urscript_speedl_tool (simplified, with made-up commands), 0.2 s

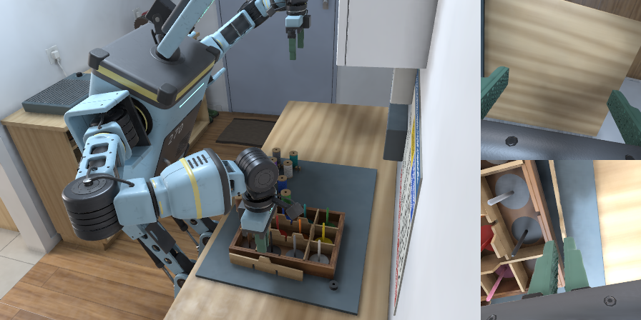R -10 655 641, 0 100 0, -33 0 -94, 9. L 152 442 1326, 0 100 0, 33 0 94, 110. Base. Camera 751, -5 55 83, 100 9 0

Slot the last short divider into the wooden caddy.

right: speedl(in_tool([0.003, 0.015, 0.058, -0.03, 0.02, 0.18]), a=5)
right: rq_move(233)
left: speedl(in_tool([0.000, 0.000, 0.000, 0.00, 0.00, 0.00]), a=5)
left: rq_move(0)
set_base([0.000, 0.000, 0.00])
